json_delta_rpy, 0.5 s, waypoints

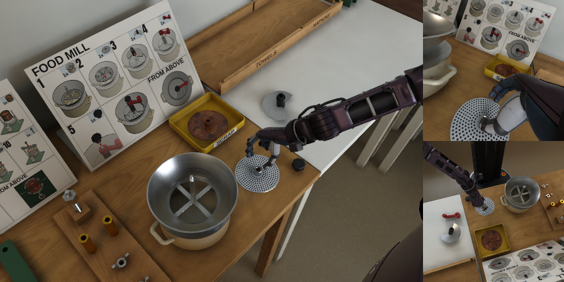R 428 -247 58, 5 40 -91, 99 -10 0, 38, tips 13 14 104, 20 65 105, 6 64 105, -8 34 55, -18 33 50. Base. Camera 189 223 804, 39 -47 -79, -77 -64 0

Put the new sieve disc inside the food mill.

{"arm": {"position": {"x": -5.9, "y": 1.8, "z": -15.2}, "rotation": {"roll": 0.1, "pitch": 0.1, "yaw": 0.1}, "thumb": {"thumb_x": 0.1, "thumb_y": 0.1, "thumb_z": 0.0}, "index": {"index_x": 0.0, "index_y": 0.1, "index_z": 0.0}, "middle": {"middle_x": 0.0, "middle_y": 0.1, "middle_z": 0.0}, "ring": {"ring_x": 0.0, "ring_y": 0.0, "ring_z": 0.1}, "little": {"little_x": 0.2, "little_y": 0.0, "little_z": 0.1}}}
